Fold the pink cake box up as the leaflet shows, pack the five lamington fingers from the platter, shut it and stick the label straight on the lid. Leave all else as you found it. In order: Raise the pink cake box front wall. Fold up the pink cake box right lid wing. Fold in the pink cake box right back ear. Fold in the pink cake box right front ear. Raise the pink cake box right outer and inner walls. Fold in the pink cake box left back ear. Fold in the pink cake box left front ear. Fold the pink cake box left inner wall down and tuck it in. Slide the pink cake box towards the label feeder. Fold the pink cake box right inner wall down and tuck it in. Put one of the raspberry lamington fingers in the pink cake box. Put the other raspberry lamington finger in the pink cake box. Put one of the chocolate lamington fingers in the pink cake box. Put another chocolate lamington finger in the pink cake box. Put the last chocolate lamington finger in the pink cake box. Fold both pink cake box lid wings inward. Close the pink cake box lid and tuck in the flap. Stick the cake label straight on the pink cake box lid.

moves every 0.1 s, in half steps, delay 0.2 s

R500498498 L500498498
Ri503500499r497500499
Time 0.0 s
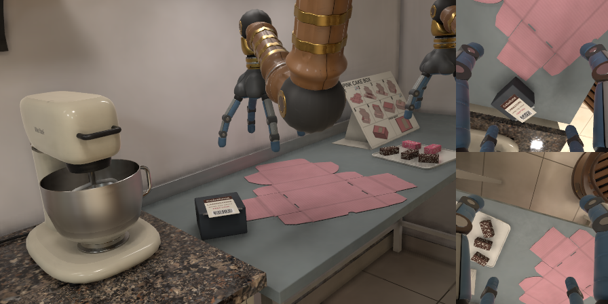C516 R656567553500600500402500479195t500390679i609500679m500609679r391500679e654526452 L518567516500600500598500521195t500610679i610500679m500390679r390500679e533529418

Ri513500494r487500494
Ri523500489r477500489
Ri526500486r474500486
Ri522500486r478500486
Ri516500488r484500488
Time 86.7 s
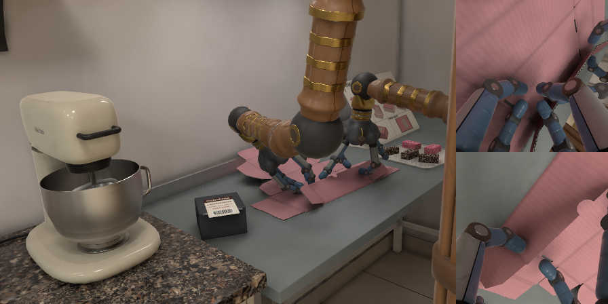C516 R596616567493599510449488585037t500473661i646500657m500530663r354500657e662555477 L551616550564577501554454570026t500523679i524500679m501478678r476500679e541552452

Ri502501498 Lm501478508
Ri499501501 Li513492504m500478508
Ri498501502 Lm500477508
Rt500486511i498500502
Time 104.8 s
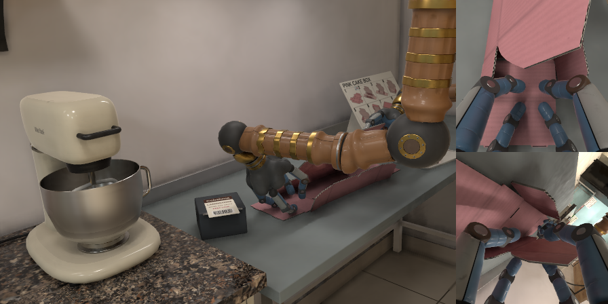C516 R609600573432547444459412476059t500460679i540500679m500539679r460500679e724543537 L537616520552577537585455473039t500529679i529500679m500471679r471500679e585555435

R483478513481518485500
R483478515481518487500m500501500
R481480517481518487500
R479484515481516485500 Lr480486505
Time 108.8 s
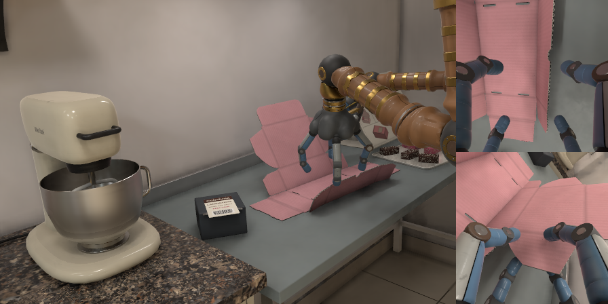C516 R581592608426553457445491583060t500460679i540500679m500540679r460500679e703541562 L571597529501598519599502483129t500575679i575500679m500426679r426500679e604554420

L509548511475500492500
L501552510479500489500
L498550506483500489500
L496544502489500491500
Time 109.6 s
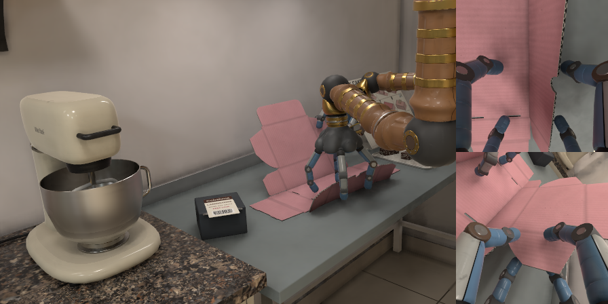C516 R581592608426553457445491583060t500460679i540500679m500540679r460500679e703541562 L575614532504600494598495483129t500575679i575500679m500426679r426500679e593555435

L500514498
L502516496m501499500
L502518496i501499500
Lm502498501
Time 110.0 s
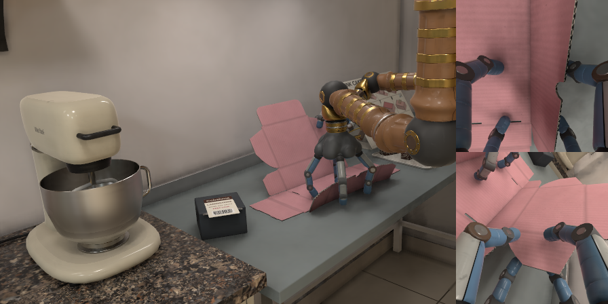C516 R581592608426553457445491583060t500460679i540500679m500540679r460500679e703541562 L575618533503600496599496483129t500575679i574501679m499426679r426500679e594555434

Li502498501m503498501
Li503497501m504498501
hold
R506500500502498500500t500505500i496500500m500495500r505500500 Lm505497502
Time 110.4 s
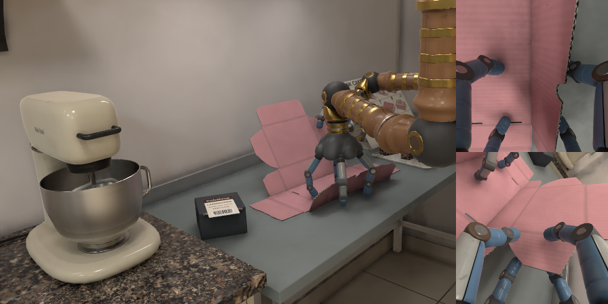C516 R581592608426553457445491583060t500460679i540500679m500540679r460500679e703541562 L575618533502600497599498483129t500575679i573502678m498427678r426500679e594555433

R518506501504496498500 Li504497502
R528516504504496496500t500505500i496500500m500495500r505500500 Li504496502m505497502
R537522508506494496500t500505500i496500500m500495500r505500500 Lm506496502
R538528506506492496500i496500500 Lm506496501
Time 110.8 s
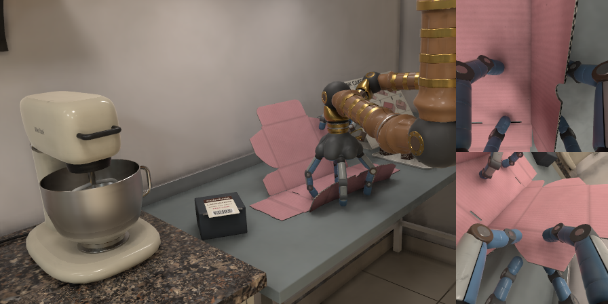C516 R583593608428554457444490582052t500464679i537500679m500536679r464500679e704540562 L575618533502600497599498483129t500575679i573501678m498426679r426500679e594555433

R530534504506490494500t500502499i497500499m500496498r504500498
R522538497507490492500t500508497i488500496m500488495r513500495 Li505496501m506496501
R515538487507492490500t500500501i498500500m500499500r500499500
R512538475505494490500t500499501m500502501r497500501 Lm507496501
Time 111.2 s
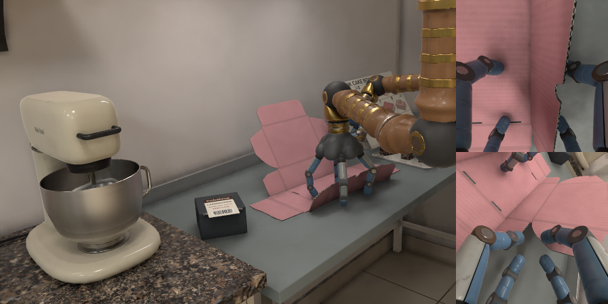C516 R591600610432558455438489578043t500469678i533500678m500531678r469500678e706539564 L575618533502600498599498484129t500575679i574501679m499426679r426500679e595555433

R510538465505494492500m500506503r494500503
R508534465506494494500t500498500
R506528472504494494500 Li506495501
R508518475504494496500 Lm507495501
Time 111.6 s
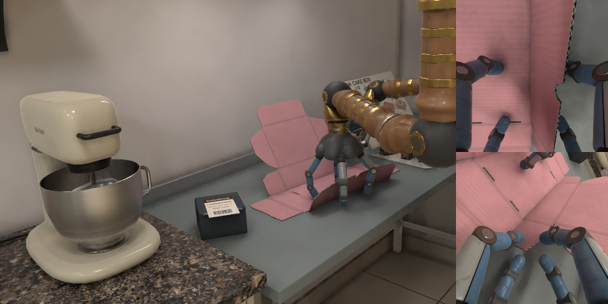C516 R594609604438564455434489574043t500469679i531500678m500531678r469500679e707540562 L575618533502600498599498483129t500575679i574501679m499426679r426500679e595555433

R513506479504494500500 Li506495500m507495500
R515498477506492506500
R518496471510490507500 Lm508495500
R518496469513488509500
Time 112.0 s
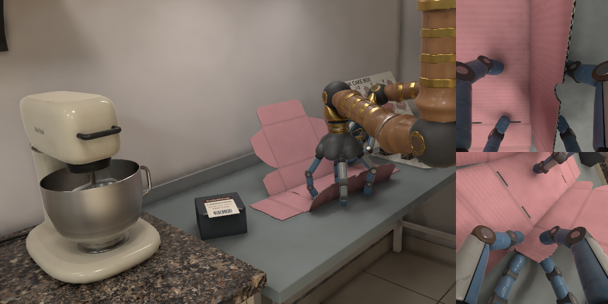C516 R597613599441566454431487571044t500468679i531500678m500532679r468500679e708541559 L575618533502600498599498484130t500575679i575500679m500425679r426500679e595555433

R514496471513486511500 Lm506496501
R510496473513484511500
R505496478515484513500m501498499
R501498480515484515500 Li504497501m505497501
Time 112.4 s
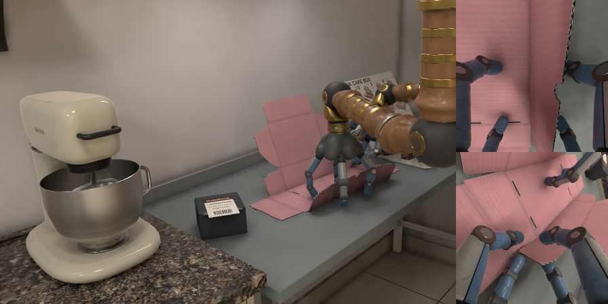C516 R600612593440566455426475563045t500468679i531500678m499533679r468500679e713542552 L575618533502600498599498484131t500575679i576499678m501425678r426500679e595555433

R499498480515484515500
R499498482515484515500
R497496480517486515500 Lm505497501
R492496476517488515500m502499500 Lm504497501
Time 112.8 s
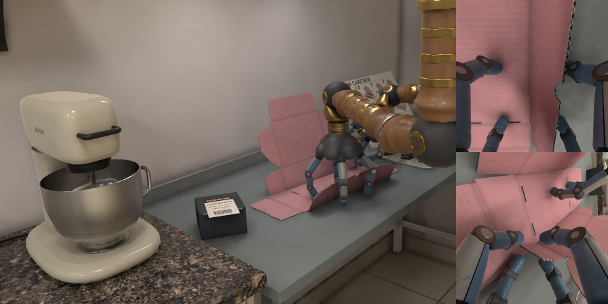C516 R601612589438565456423460550044t500468679i531500678m499531678r468500679e715543548 L575618533502600498599498484130t500575679i575499678m501425679r426500679e595555433

R486496473517490517500m503500500
R478496473519492517500
R474496476519496515500m504500500
R471500478519502511500m504501501
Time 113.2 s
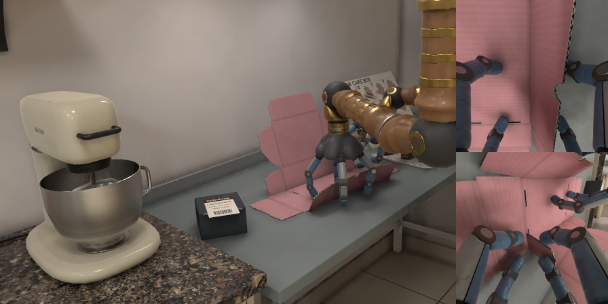C516 R598611585433562459426444537043t500468679i532500679m498530678r468500679e718544543 L575618533502600498599498484130t500575679i575500679m501425679r426500679e595555433

R465502478521508509500m503502501 Li504497502
R463502480518512507500
R465504484516516501500m501502501 Lm504497502
R469504488512516499500m500502501 Li504498501
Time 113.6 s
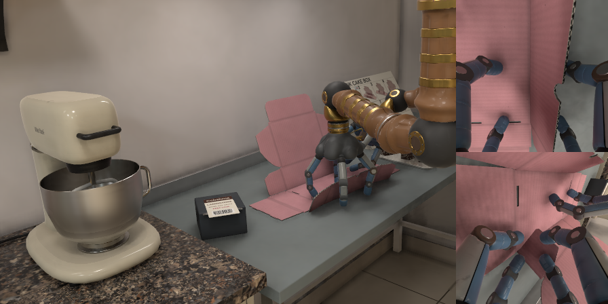C516 R591611580427562471431433530043t500468679i532500679m502530678r468500679e719545536 L575618533502600498599498483130t500575679i575500679m501425679r426500679e594555433

R477504491508514499500m499502501
R486504495504510500500m499502501 Lm503498501
Rm499502501
R498500498m499502501 Li504498500
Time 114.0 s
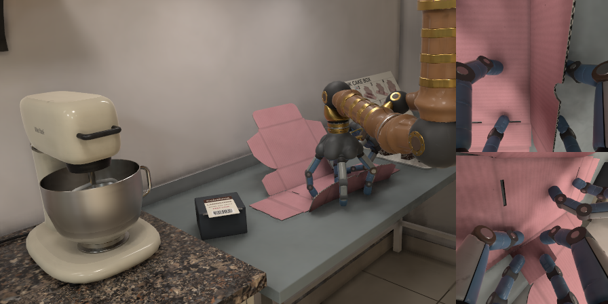C516 R585612579425564484435431532044t500468679i532500679m501531679r468500679e721546531 L575618533502600498599498483130t500575679i575500679m501425680r426500679e594555433

hold
Lm503497500
L500516496m502497500
hold
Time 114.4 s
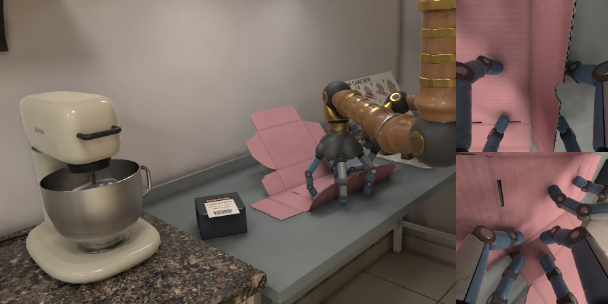C516 R585612579425564485435431532044t500468679i532500679m500532679r468500679e721546530 L575618533501600498599498483130t500575679i575500679m501425679r426500679e594555433

R504498500500498498500
R516496505496494498500
R533494512492490501500m499501500e511494521
R549494519488486501500
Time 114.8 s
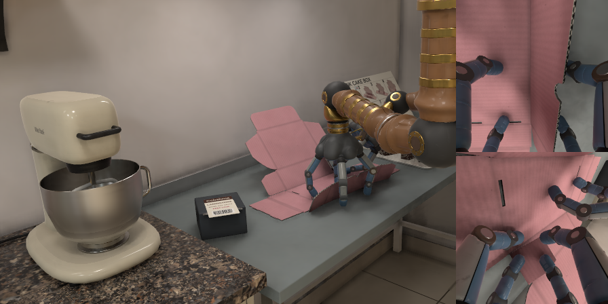C516 R586612579425564484434431531045t500468679i532500679m500532679r468500679e721546530 L575618533502600498599498483130t500575679i575500679m501425679r426500679e594555433

R559490518490486501500t500505500i495500500m500493499r506500499
R565490516496488500500t500511500i489500500m500487499r512500499 Lm502497501
R569492512506492502500t500512500i489500500m500487499r513500499
R571492510516500503500t500502500i497500499m500496499r503500499
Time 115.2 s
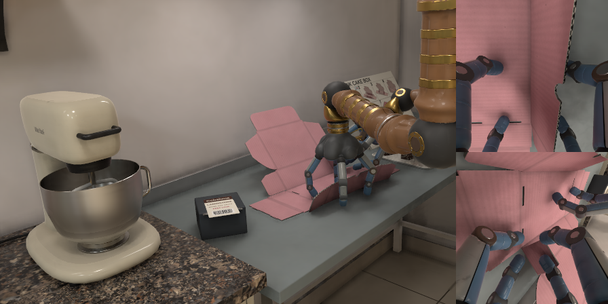C516 R598610583427563473432433530040t500471679i530500679m500530679r471500679e724544534 L575618533502600498599498483130t500575679i574500679m500425679r426500679e594555433

R570492506522504503500t500509495i486500493m500486493r513500493e568468468 Lm502497501
R566496502522504503500t500503500i496500500m500497500r503500500
R564502492520504503500t500507497i491500496m500491496r509500496
R563506476518504503500t500511494i485500491m500485491r515500491
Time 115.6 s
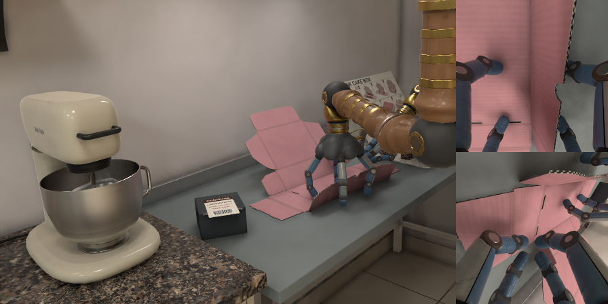C516 R613609585426564481433429521016t500481677i518500676m500517676r483500675e736538530 L575618533502600498599498483130t500575679i575500679m500425679r426500679e594555433

R561506456516504503500t500499501i502500502m500502502r497500502
R556506442516504503500t500500501i499500500m500499500r500500501e558458428
R546506433516504503500t500507496i488501494m500488493r511501494
R529510428512504501500t500498502i504500503m500504503r496500503
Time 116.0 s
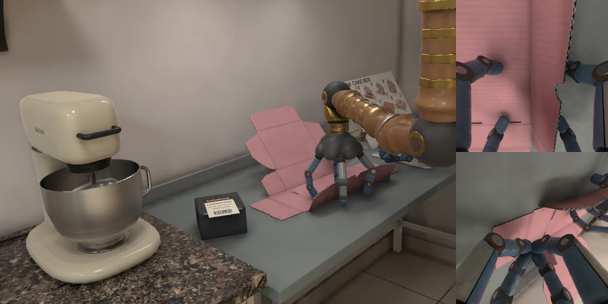C516 R627610579424565492435425513008t500485676i513500675m500513675r487500675e749531518 L575618533502600498599498483130t500575679i575500679m500425679r426500679e594555433

R519514427510504499500t500501500i499500500m500499500r501500500 Lm501498501
R513514423506504500500t500507497i490500494m500489494r510500494 Li504499501
R506510432504504500500t500497502i505500503m500504503r496500503
R493510452504502500500
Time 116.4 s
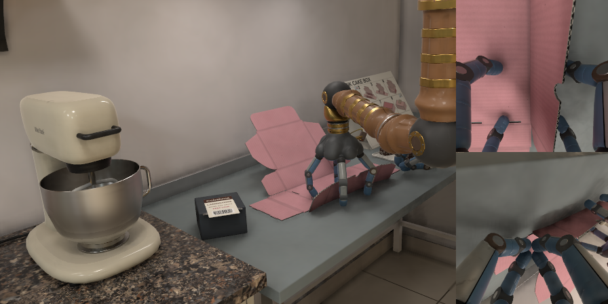C516 R634613564424565502436424508008t500486677i513500676m500513676r487500676e757524502 L575618533502600498599498483130t500575679i575500679m501425679r426500679e594555433

R480508471
R469506484m500503501 Lm500498502
R468502496
R475500510494498500500
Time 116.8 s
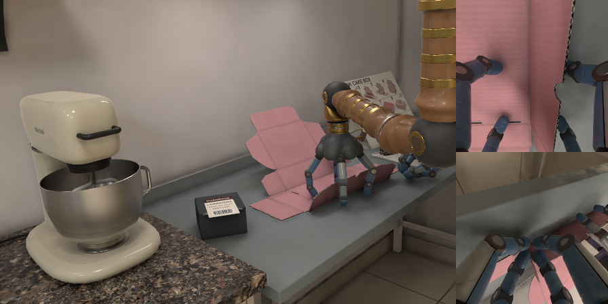C516 R632615554424564504436423507015t500482679i517499679m500517679r483499679e758521493 L575618533502600498599498483130t500575679i575500679m501425679r426500679e594555433

R481498521492498503500 Li504499501m500498501
R482498527490496503500
R478498533488496503500m500501500
R472498536486496503500
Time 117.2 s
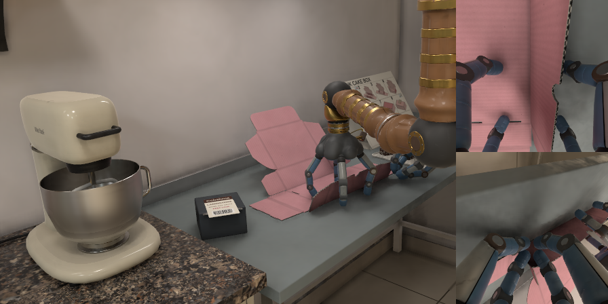C516 R627614557423563501437423510015t500482679i518499679m500517679r483499679e754525496 L575618533501600498599498483130t500575679i575500679m500425679r426500679e594555433

R470496538482496501500 Lm499498501
R470490540478496497500e470528560 Lm499498500
R470488538476494496500
R468486532476494496500m499502501
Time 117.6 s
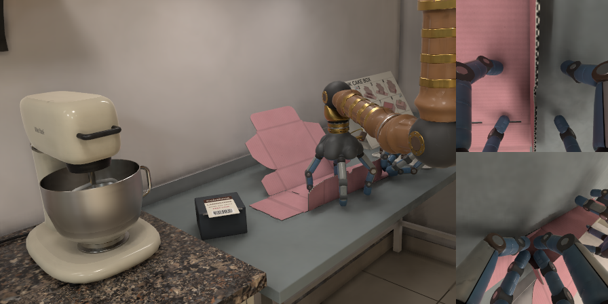C516 R621614565422562490438424517015t500482679i518499679m501517678r483499679e749531506 L575618533501600498599498483130t500575679i575500679m500425679r426500679e594555433

R465486520476492494500m498502502
R460488505477490489500 Li505500501
R456490497477488487500m499503502
R453492493477488487500 Li505500500
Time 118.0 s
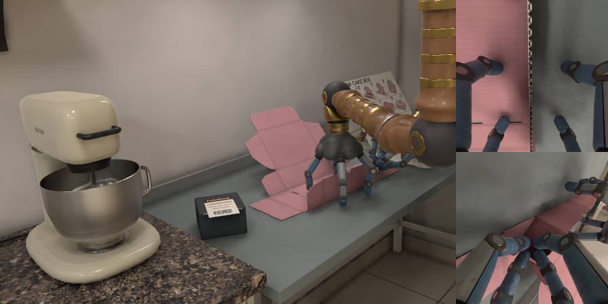C516 R615611570426561474433431527015t500482679i518499679m500517679r483499679e741537519 L575618533502600498599498483130t500575679i574500679m500425679r426500679e594555433

R453494491479488489500
R459496487481486487500e441520548 Lm500497501
R463498480481482485500
R466498474485480485500i501502500m501500499
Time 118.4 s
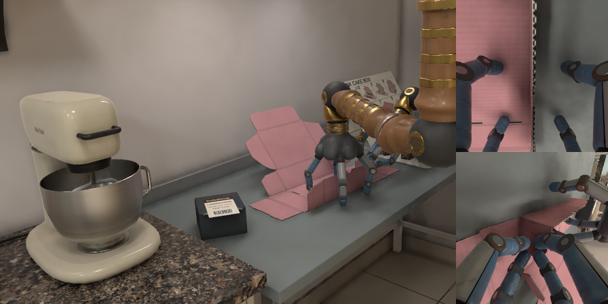C516 R605609568434562457425442532016t500482679i517499679m499518679r483499679e729542529 L575618533502600498599498483130t500575679i574500679m500426678r426500679e594555433

R472500472489480485500m501499499 Li505499501
R478502471491482485500 Li506499501
R482502475495484486500i502501501m500499500
R487502481497488488500
